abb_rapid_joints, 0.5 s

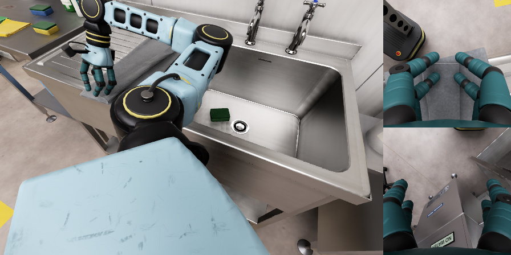R joints 145 54 -126 110 -59 91 136, 418 -242 1033, 0 0 -100, 0 100 0, 112, tips 19 -66 131, 19 66 131, -19 66 131, -19 -66 131. L joints 82 41 85 106 68 89 -25, -60 571 937, -39 -25 -88, -54 84 0, 22, tips 19 19 131, 19 -19 131, -19 -19 131, -19 19 131. Torso joints 610. Camera 77 70 1302, 20 56 -80, 94 -34 0
T_ROB_R: MoveAbsJ [144.5,53.9,-126.3,109.7,-59.0,90.9,136.0], vmax, fine, tool0;
T_ROB_R: g_MoveTo 111.7;
T_ROB_R: Set_thumb [18.6,-65.9,131.1];
T_ROB_R: Set_index [18.6,65.8,131.2];
T_ROB_R: Set_middle [-18.6,65.8,131.2];
T_ROB_R: Set_ring [-18.6,-65.8,131.2];
T_ROB_L: MoveAbsJ [82.4,40.8,85.2,106.0,67.7,89.2,-25.5], vmax, fine, tool0;
T_ROB_L: g_MoveTo 22.1;
T_ROB_L: Set_thumb [18.6,19.2,131.1];
T_ROB_L: Set_index [18.6,-19.1,130.9];
T_ROB_L: Set_middle [-18.6,-19.4,131.0];
T_ROB_L: Set_ring [-18.6,19.1,130.8];
Set_torso [610.3];

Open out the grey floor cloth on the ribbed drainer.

T_ROB_R: MoveAbsJ [144.5,53.9,-126.3,109.7,-59.0,90.9,136.1], vmax, fine, tool0;
T_ROB_R: Set_thumb [18.6,-65.8,131.2];
T_ROB_R: Set_index [18.6,65.7,131.2];
T_ROB_R: Set_middle [-18.6,65.7,131.2];
T_ROB_R: Set_ring [-18.6,-65.7,131.2];
T_ROB_L: MoveAbsJ [82.3,40.7,86.3,106.1,68.0,88.3,-25.1], vmax, fine, tool0;
T_ROB_L: g_MoveTo 22.3;
T_ROB_L: Set_index [18.6,-19.4,131.0];
T_ROB_L: Set_middle [-18.6,-19.7,131.1];
T_ROB_L: Set_ring [-18.6,19.4,130.9];
